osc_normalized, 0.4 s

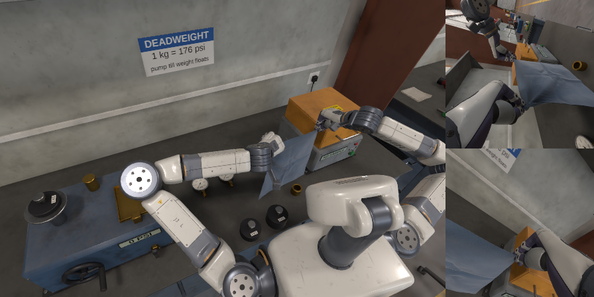R 524 -257 1218, 26 2 -97, 96 10 26, 0, tips 15 48 124, 23 55 127, 5 44 124, -13 47 122, -28 49 109. L 464 1 1216, 65 4 -76, -26 95 -18, 0, tips 14 -49 122, 23 -52 126, 5 -45 124, -13 -47 121, -27 -49 109. Base. Camera -92 311 1854, 68 -18 -72, -24 -97 1

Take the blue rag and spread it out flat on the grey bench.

[-0.002, -0.002, 0.002, 0.000, 0.000, 0.000, 1.00, 0.000, 0.000, 0.000, 0.000, 0.000, 0.000, 0.000, 0.000, 0.000, 0.000, 0.000, 0.000, 0.000, 0.000, 0.000, 0.000, 0.000, 0.000, 0.000, 0.000, 0.000, 1.00, 0.000, 0.000, 0.000, 0.000, 0.000, 0.000, 0.000, 0.000, 0.000, 0.000, 0.000, 0.000, 0.000, 0.000, 0.000, 0.000, 0.000, 0.000]
